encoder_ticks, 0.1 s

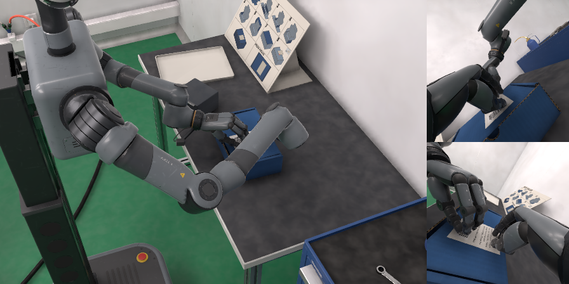R joints 39 35 -37 81 96 -62 -51, 583 -40 96, -8 32 -94, 21 93 30, 5, tips 18 36 123, 24 58 125, 6 57 125, -14 58 121. L joints 11 34 -47 116 152 33 -120, 505 -44 101, 60 -31 -74, -65 34 -68, 11, tips 18 -31 124, 25 -59 125, 6 -58 125, -13 -40 67. Torso joints 763. Base. Camera 51 -1138 1271, 22 67 -70, 94 -33 -2
2486,2441,1623,2972,3141,1347,1462,5,18,36,123,24,58,125,6,57,125,-14,58,121,2175,2431,1515,3370,3776,2425,680,11,18,-31,124,25,-59,125,6,-58,125,-13,-40,67,763,0,0,2048

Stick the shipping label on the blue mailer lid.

2485,2442,1623,2972,3141,1345,1463,17,16,24,125,24,58,125,6,57,125,-14,58,121,2180,2429,1513,3366,3780,2427,679,15,19,-27,125,24,-59,125,6,-58,125,-13,-40,66,763,0,0,2048
